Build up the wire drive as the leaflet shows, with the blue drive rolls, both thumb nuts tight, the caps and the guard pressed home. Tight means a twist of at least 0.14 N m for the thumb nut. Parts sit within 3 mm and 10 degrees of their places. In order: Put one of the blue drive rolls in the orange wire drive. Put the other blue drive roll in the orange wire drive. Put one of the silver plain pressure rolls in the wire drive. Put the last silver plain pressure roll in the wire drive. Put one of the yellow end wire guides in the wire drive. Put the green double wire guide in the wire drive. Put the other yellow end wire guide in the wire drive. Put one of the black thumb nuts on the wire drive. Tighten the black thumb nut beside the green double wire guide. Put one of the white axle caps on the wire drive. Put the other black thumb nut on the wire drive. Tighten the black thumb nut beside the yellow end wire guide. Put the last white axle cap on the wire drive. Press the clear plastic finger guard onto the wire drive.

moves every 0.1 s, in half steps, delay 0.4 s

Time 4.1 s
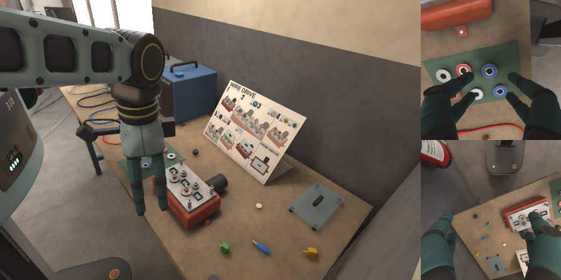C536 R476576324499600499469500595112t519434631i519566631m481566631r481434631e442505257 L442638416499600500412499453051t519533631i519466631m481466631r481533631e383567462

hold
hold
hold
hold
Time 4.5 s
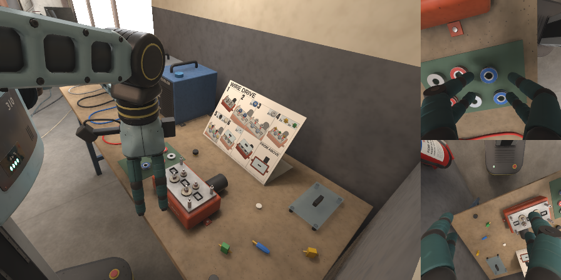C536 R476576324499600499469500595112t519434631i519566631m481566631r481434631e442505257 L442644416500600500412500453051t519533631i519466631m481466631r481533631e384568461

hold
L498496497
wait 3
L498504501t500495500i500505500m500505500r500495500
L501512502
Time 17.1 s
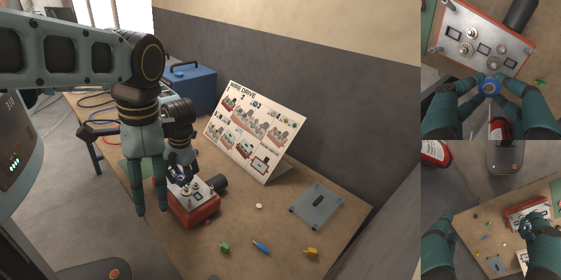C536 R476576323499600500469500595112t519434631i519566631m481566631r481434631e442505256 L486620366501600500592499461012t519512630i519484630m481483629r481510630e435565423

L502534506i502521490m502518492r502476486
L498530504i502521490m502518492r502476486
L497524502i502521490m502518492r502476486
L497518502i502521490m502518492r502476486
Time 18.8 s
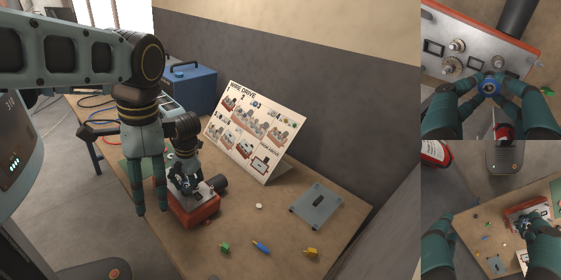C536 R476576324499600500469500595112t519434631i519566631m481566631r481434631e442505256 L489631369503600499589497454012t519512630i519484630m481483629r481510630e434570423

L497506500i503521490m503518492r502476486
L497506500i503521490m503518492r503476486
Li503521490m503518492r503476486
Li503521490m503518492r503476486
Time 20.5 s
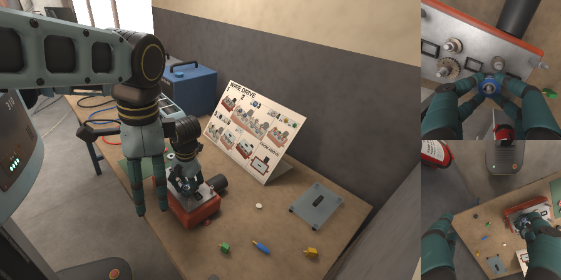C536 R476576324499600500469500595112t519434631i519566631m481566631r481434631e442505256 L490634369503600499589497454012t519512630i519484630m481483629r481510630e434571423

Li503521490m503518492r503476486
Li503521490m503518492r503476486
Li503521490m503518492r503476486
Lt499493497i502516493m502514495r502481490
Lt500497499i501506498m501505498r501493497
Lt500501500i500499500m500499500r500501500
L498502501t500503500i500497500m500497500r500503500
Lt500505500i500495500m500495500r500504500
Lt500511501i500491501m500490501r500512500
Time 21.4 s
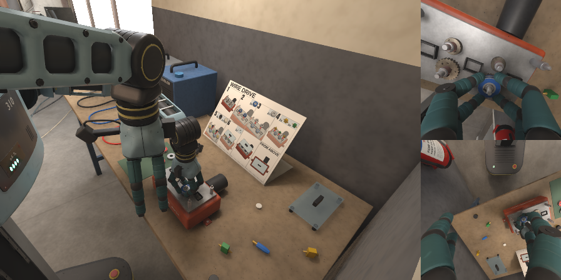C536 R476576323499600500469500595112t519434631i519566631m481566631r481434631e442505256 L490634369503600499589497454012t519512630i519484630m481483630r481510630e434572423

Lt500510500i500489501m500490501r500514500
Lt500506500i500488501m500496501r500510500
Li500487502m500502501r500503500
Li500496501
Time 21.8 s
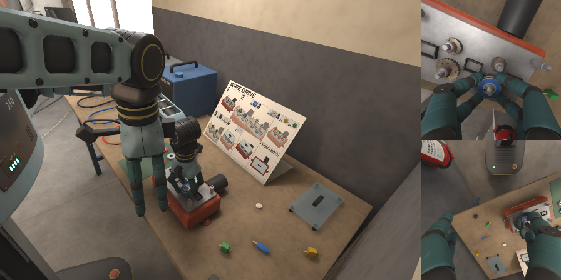C536 R476576323499600500469500595112t519434631i519566631m481566631r481434631e442505257 L490635369503600499589497454020t519517630i519480630m481479630r481515631e434572423

Lt500497499i500505500m500504499r500494499
L497500500t500492498i500514497m500510497r500487496
Lt500488497i500520495m500516495r500482494
Lt500503501i500500501m500498501r500504501
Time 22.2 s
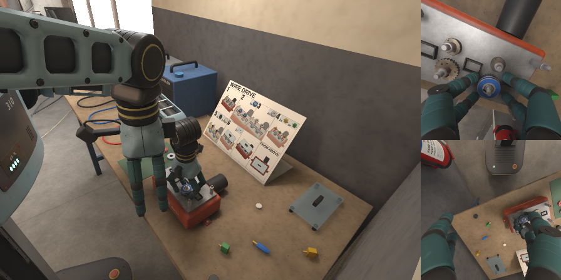C536 R476576323499600500469500595112t519434631i519566631m481566631r481434631e442505257 L490634369503600500589497454036t519524631i519472630m481474631r481525631e434572423

Li500493503
Lt500509503i500491503m500491503r500512504
Lt500503501i500493502m500495501r500506501
L498492501t500502500i500492501
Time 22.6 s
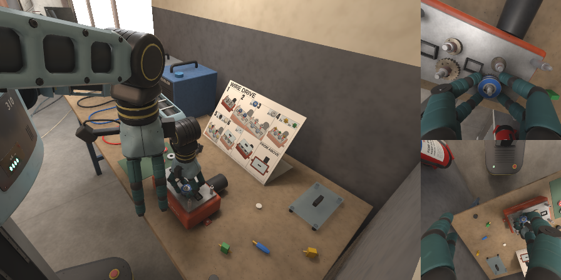C536 R476576324499600500469500595112t519434631i519566631m481566631r481434631e442505257 L489635369503600500589498454019t519517629i519482629m481482629r481515628e434572423

L497478502i500491502
L497452502i500493501
L495420504i500499500
L485410513i500503499
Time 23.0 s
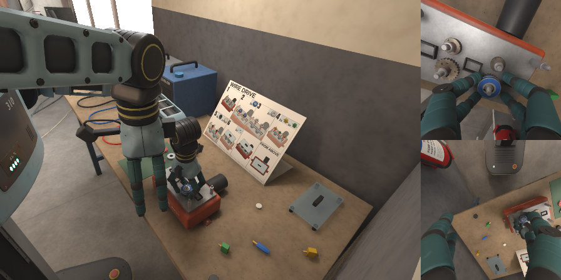C536 R476576323498600500469500595112t519434631i519566631m481566631r481434631e442505256 L490634369503600500589497454029t519524631i519479631m481475631r481525631e434571423

L465420533501496502500
L443446551500492503500
L426470568500490503500
L416488578500490503500
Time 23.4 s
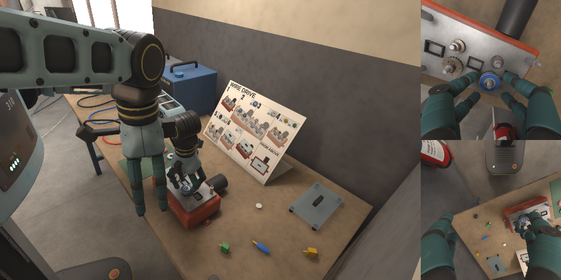C536 R476576324499600500469500595112t519434631i519566631m481566631r481434631e442505256 L490628369503600499589497454037t519525631i519472632m481475631r481525631e434569424

L414498582500488503500
L412502583501488504500
L411502582501488504500
L408504581501488504500
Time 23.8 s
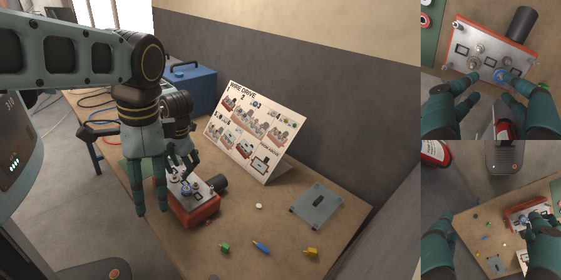C536 R476576323498600500469500595112t519434631i519566631m481566631r481434631e442505256 L481618377503600499591497458035t519525631i519475631m481475631r481525631e427564436

L407508580501488504500
L407508580501488504500e399492558
L408506581500488503500
L408506581500488503500
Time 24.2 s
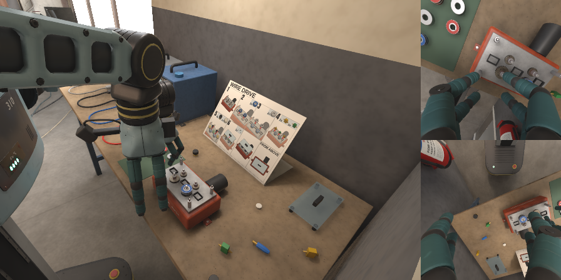C536 R476576324498600500469500595112t519434631i519566631m481566631r481434631e442505256 L467618391502600499593498464034t519525631i519475631m481475631r481525631e414565449

L411508582502488503500
L416518578502490503500
L419536573502490503500
L424556565500492503500
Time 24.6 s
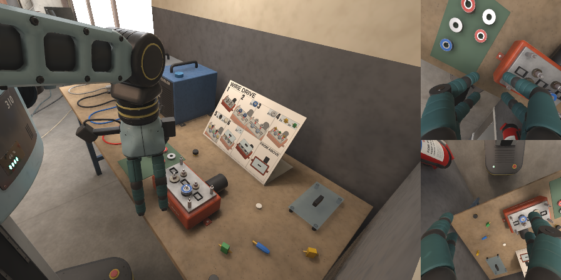C536 R476576324499600500469500595112t519434631i519566631m481566631r481434631e442504257 L453619404502600499595498470034t519525631i519475631m481475631r481525631e396563459

L431572558500492503500
L441582548
L453590537501496502500
L466590525
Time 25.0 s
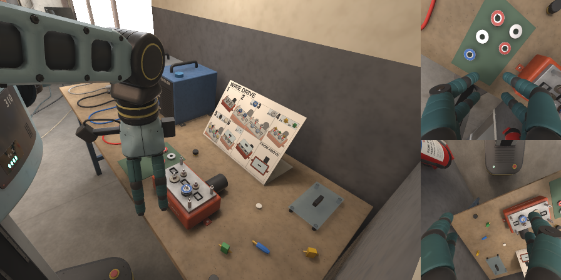C536 R476576324499600500469500595112t519434631i519566631m481566631r481434631e442504257 L440622416501600500597499476034t519525631i519475631m481475631r481525631e377563463

L481584511
L491568504
L496550501
L497534502
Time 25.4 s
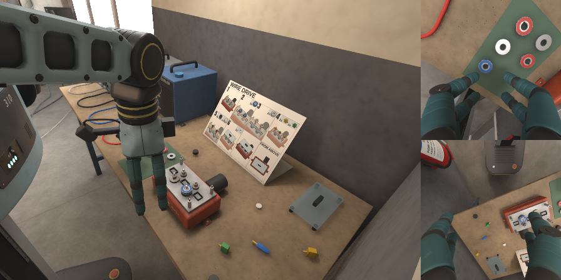C536 R476576324499600500469500595112t519434631i519566631m481566631r481434631e442504257 L432634423500600499598500479034t519525631i519475631m481475631r481525631e368563463

L497518500
hold
hold
hold
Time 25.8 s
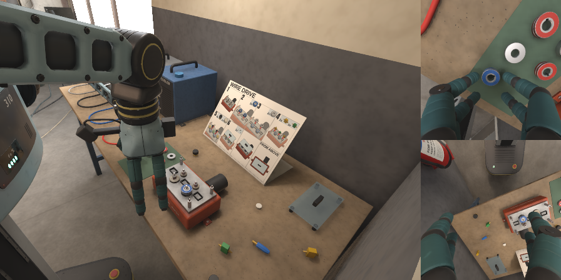C536 R476576324499600499469500595112t519434631i519566631m481566631r481434631e442504257 L429647425499600500598501479034t519525631i519475631m481475631r481525631e368566462

hold
hold
L500498497
hold
L500498497
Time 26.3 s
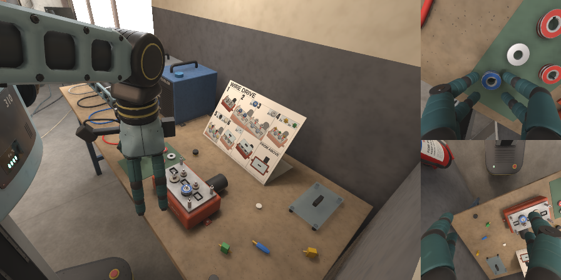C536 R476576324499600499469500595112t519434631i519566631m481566631r481434631e442504257 L429649425500600500598500479034t519525631i519475631m481475631r481525631e369566462

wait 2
L499502498
L499506498
L499512498
L498516497
L498518497
L496520498
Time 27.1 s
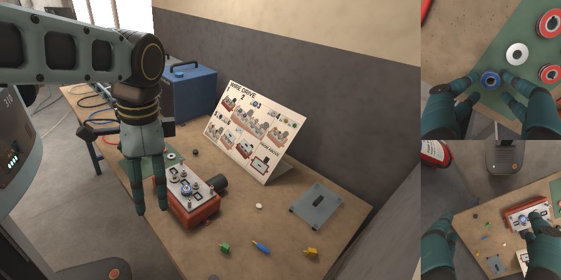C536 R476576324499600499469500595112t519434631i519566631m481566631r481434631e442504257 L430649425500600500598500479034t519525631i519475631m481475631r481525631e369567462

L497518500
L498514501
L500510500
L497508500
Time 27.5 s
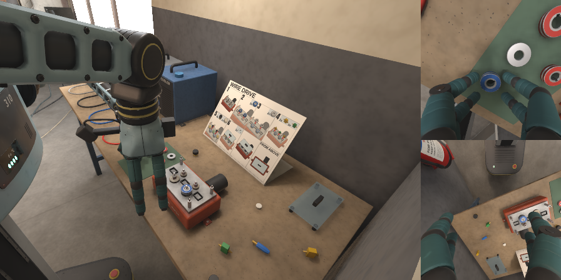C536 R476576324499600499469500595112t519434631i519566631m481566631r481434631e442504257 L430651425500600500598500479034t519525631i519475631m481475631r481525631e370568462

hold
L497502500
hold
Lt500499500
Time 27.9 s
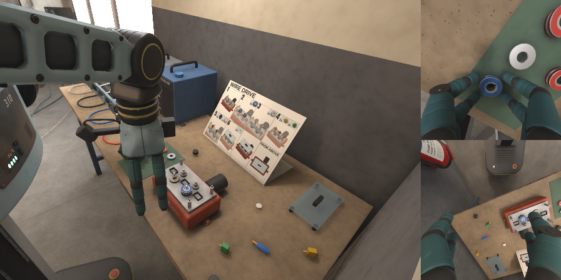C536 R476576324499600499469500595112t519434631i519566631m481566631r481434631e442504257 L429654425500600500598500479034t519525631i519475631m481475631r481525631e370568462

hold
Lr500499500
Lt500495500i500505500m500505500r500495500
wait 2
Lt500495500i500505500m500506500r500496500
Lt500495500i500505500r500496500
Li500505500m500506499r500496500
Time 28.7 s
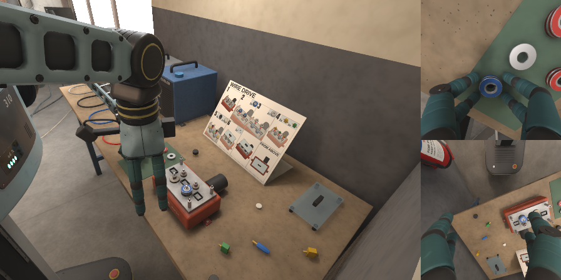C536 R476576324499600499469500595112t519434631i519566631m481566631r481434631e442504257 L430654425500600500598500479031t519524631i519477631m481475631r481523631e370568462

Lt500495500i500505500m500507499r500496500
Lt500495500i500505500r500501500
Lt500495500i500500499m500506500r500501500
L499502498t500494500m500505500
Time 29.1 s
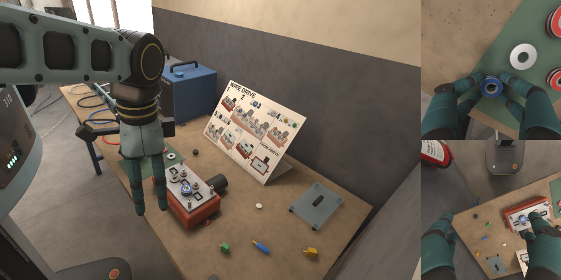C536 R476576324499600499469500595112t519434631i519566631m481566631r481434631e442504257 L429654425500600500598500479020t519519631i519482631m481477632r481519631e370568462

L499500498t500495498i500507497m500505498r500493498
Lt500490495i500517494m500514494r500484494
Lt500485493i500524490m500522490r500477490
Lt499485493i500523489m500522489r500478490
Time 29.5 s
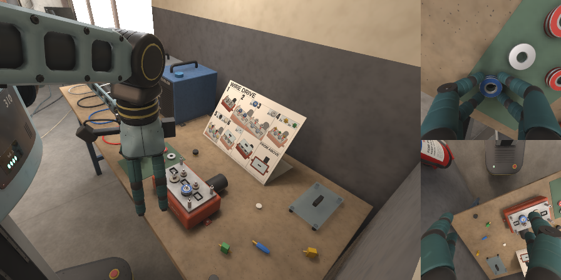C536 R476576324499600499469500595112t519434631i519566631m481566631r481434631e442504257 L430654425500600500598500479017t519517632i519483631m481483631r481519631e370568462

Lt499487494r500478490
hold
hold
L499484498
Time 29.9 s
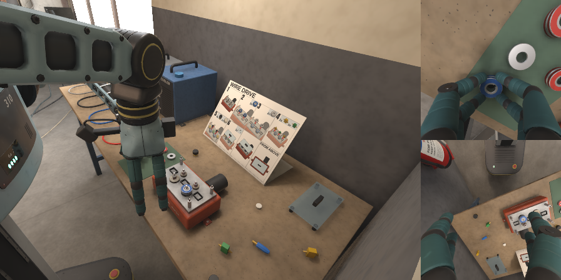C536 R476576324499600499469500595112t519434631i519566631m481566631r481434631e442504257 L430654425500600500598500479008t520512630i519488630m481486630r481515630e370568462

L498466497
L503442493500512500500
L509426489500524500500
L515424484500536500500
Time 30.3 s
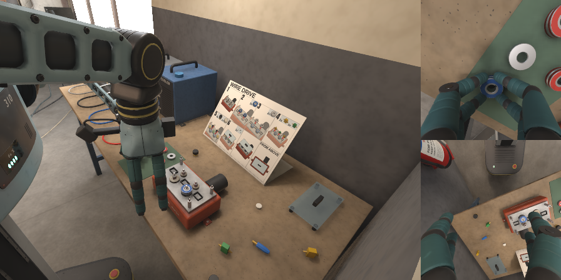C536 R476576324499600499469500595112t519434631i519566631m481566631r481434631e442504257 L430654425500600500598500479007t520511629i519488630m481486630r481515630e370568462

L518430480500542500500
L519438479500546500500
L520442480500548500500
L520446480500548500500
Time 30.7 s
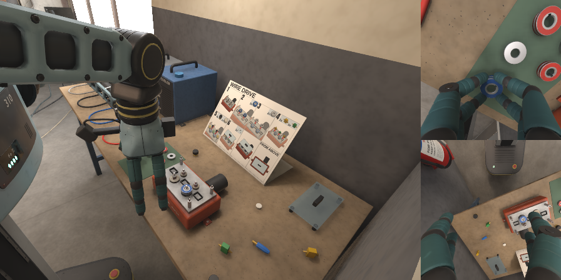C536 R476576324499600499469500595112t519434631i519566631m481566631r481434631e442504257 L430647425500600500597500474007t520511629i519488630m481486630r481515630e369566462

L522446482500548500500
L522444482500548500500
L522442482500548500500e530488501
L521440478500548500500
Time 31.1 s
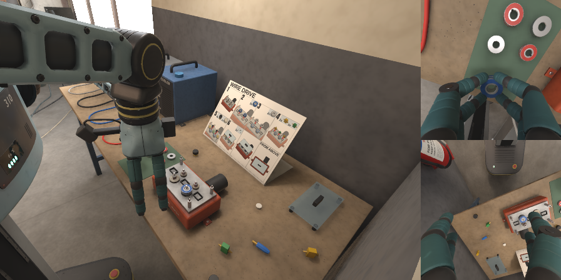C536 R476576324499600499469500595112t519434631i519566631m481566631r481434631e442504257 L433636422500600500587500451006t520511629i519488630m481486630r481515630e371565463

L520440476500548500500
L521446475500548500500
L524456475500548500500
L529470472500548500500
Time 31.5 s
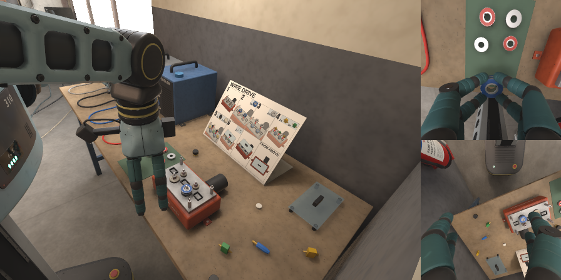C536 R476576324499600499469500595112t519434631i519566631m481566631r481434631e442504257 L437627419500600500571500430006t520511629i519489629m481486630r481515630e375564463

L535484467500548500500
L539494462500548500500e562500487
Re500504500 L542500460500548500500
L541500458500548500500e564496483
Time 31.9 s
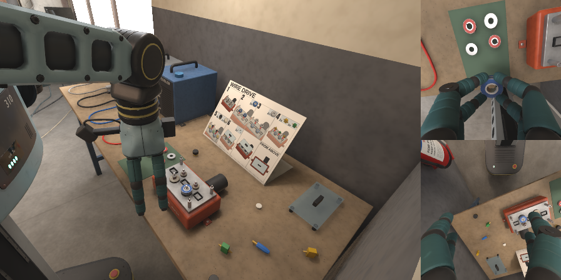C536 R476576324499600499469500595112t519434631i519566631m481566631r481434631e442504257 L441618415500600500547500412006t520511629i519489629m481486630r481515630e383562462

L541498458500548500500
L540494459499548498500
L538494460499548498500
L537498463499548498500
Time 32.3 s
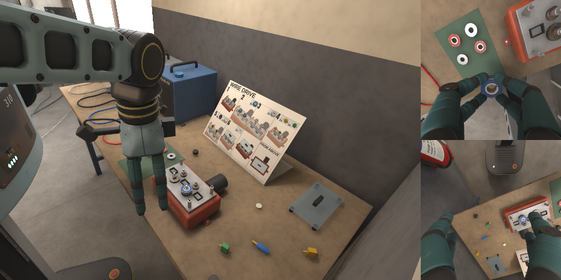C536 R476576324499600499469500595112t519434631i519566631m481566631r481434631e442504257 L448617410499600500521500402006t520511629i519489629m481486630r481515630e393563460

L537500463500548500500
L540500464500548500500
L542500462500548500500
L543498461499548498500
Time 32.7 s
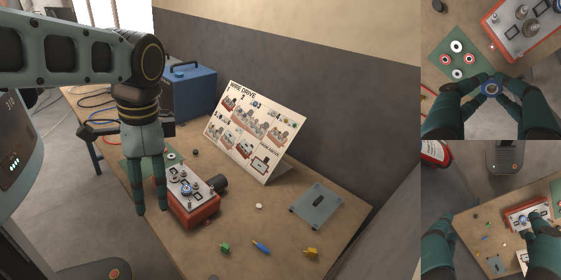C536 R476576324499600499469500595112t519434631i519566631m481566631r481434631e442505257 L455617403499600500494500400006t520511629i519489629m481486630r481515630e402562456

L542498462499548498500
L541498461499548498500
L541498461500548497500
L541498461500548497500
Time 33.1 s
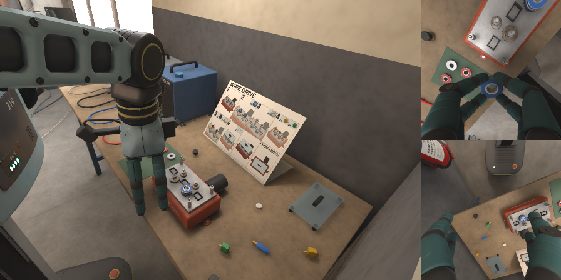C536 R476576324499600499469500595112t519434631i519566631m481566631r481434631e442505257 L462617397499600500468500405006t520511629i519489629m481486630r481515630e411563452

L542498462500548500500
L542500462500548500500
L540506464500546500500
L529524469499536498500
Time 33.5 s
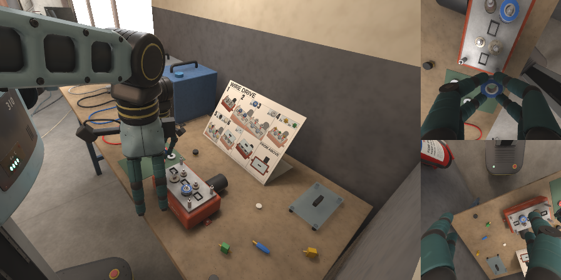C536 R476576324499600499469500595112t519434631i519566631m481566631r481434631e442505257 L469617391499600500444500417006t520511629i519489629m481486630r481515630e418563446

L518542480499526498500
L507546490
L502540496
L499530498
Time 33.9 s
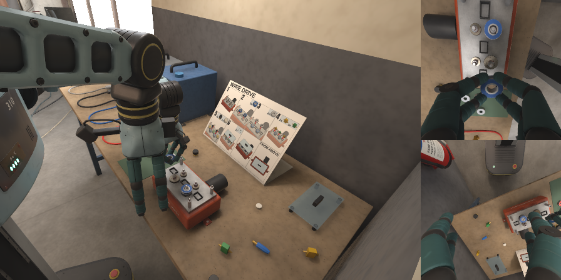C536 R476576324499600499469500595112t519434631i519566631m481566631r481434631e442505257 L476617385498600501424499435006t520511629i519489629m481486630r481515630e424563440

L497524500
L497520500
L497520500
L497520500
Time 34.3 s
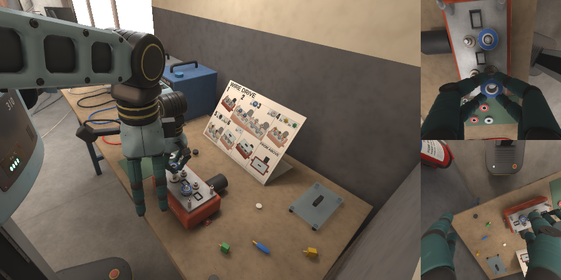C536 R476576324499600499469500595112t519434631i519566631m481566631r481434631e442505256 L478624383499600500419499442006t520511629i519489629m481486630r481515630e425566438

L497520500
hold
hold
hold
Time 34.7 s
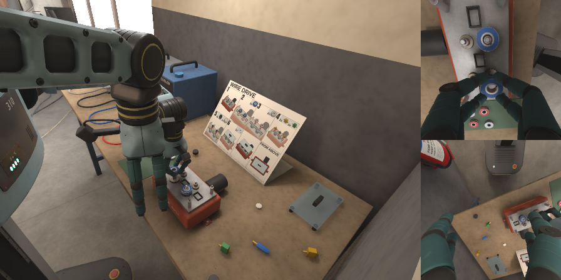C536 R476576324499600500469500595112t519434631i519566631m481566631r481434631e442505256 L478628383499600500419499442006t520511629i519489629m481486630r481515630e425568438

hold
hold
hold
L498498501
